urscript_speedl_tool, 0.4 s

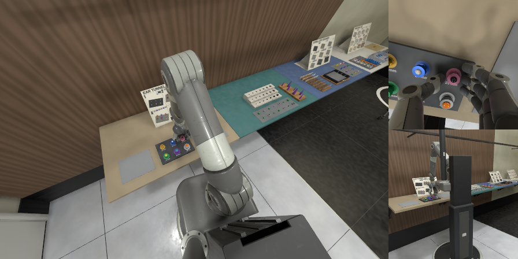R -90 828 512, 0 100 0, 78 -1 62, 36, tips 0 -31 176, 30 28 178, 0 29 178, -30 28 178. Base. Camera 871, 0 82 57, 100 0 0

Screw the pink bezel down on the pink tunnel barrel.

speedl(in_tool([0.000, 0.001, 0.001, 0.00, 0.00, -2.22]), a=5)
rq_move(195)
set_thumb([0.000, 0.000, 0.000])
set_index([0.000, 0.000, 0.000])
set_middle([0.000, 0.000, 0.000])
set_ring([0.000, 0.000, 0.000])
set_base([0.000, 0.000, 0.000])
